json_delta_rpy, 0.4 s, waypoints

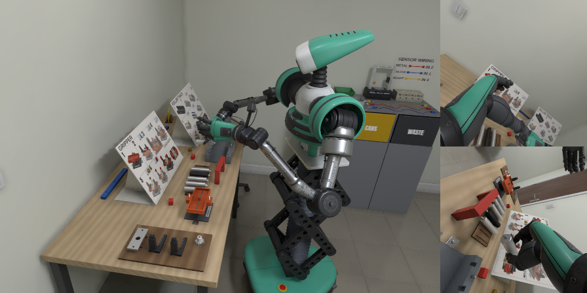R 454 -228 975, 57 -10 -82, 36 92 14, 10, tips 13 29 124, 15 64 125, 7 44 64, -10 41 57, -22 41 52. L 460 78 1226, 9 -99 -10, -100 -9 -2, 96, tips 15 12 123, 21 -106 124, 4 -106 125, -13 -107 122, -28 -104 102. Base. Camera 628 1160 1686, -16 -87 -47, -99 16 3

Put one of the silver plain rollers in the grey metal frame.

{"right": {"position": {"x": -36.5, "y": -61.1, "z": 24.5}, "rotation": {"roll": -3.2, "pitch": 4.0, "yaw": 0.1}, "grip": 0.00, "thumb": {"thumb_x": 1.8, "thumb_y": 15.1, "thumb_z": -4.0}, "index": {"index_x": 2.1, "index_y": -15.1, "index_z": -5.0}, "middle": {"middle_x": 0.0, "middle_y": 0.8, "middle_z": -0.3}, "ring": {"ring_x": -0.2, "ring_y": 2.2, "ring_z": -1.2}, "little": {"little_x": 0.3, "little_y": 0.1, "little_z": -0.3}}, "left": {"position": {"x": -0.2, "y": -0.2, "z": 0.1}}}
